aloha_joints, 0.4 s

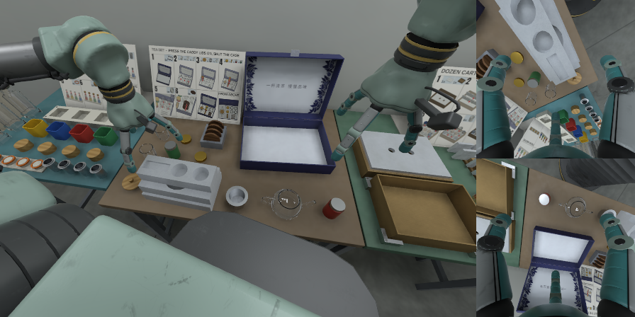R joints 107 29 -83 105 -115 125 125, 441 -105 330, 0 0 -100, 0 100 0, 142, tips 0 -82 147, 71 41 147, -71 41 147. L joints 142 79 -134 132 -114 109 -156, 319 382 230, 0 1 -100, -98 -18 0, 142, tips 0 82 147, 71 -41 147, -71 -41 147. Torso joints 381. Base. Head 22 52. Camera 94 29 608, 56 23 -79, 37 -93 0
[2.475, 1.378, -2.338, 2.306, -1.995, 1.910, -2.715, 1.00, 0.000, 0.082, 0.147, 0.071, -0.041, 0.147, -0.071, -0.041, 0.147, 1.872, 0.506, -1.447, 1.841, -2.007, 2.184, 2.188, 1.00, 0.000, -0.082, 0.147, 0.071, 0.041, 0.147, -0.071, 0.041, 0.147, 0.381, 0.000, 0.000, 0.000, 0.380, 0.915]

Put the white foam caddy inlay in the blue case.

[2.153, 1.228, -2.216, 2.319, -1.992, 1.649, -2.447, 1.00, 0.000, 0.082, 0.147, 0.071, -0.041, 0.147, -0.071, -0.041, 0.147, 1.878, 0.504, -1.445, 1.839, -2.004, 2.188, 2.186, 1.00, 0.000, -0.082, 0.147, 0.071, 0.041, 0.147, -0.071, 0.041, 0.147, 0.379, 0.000, 0.000, 0.000, 0.382, 0.914]
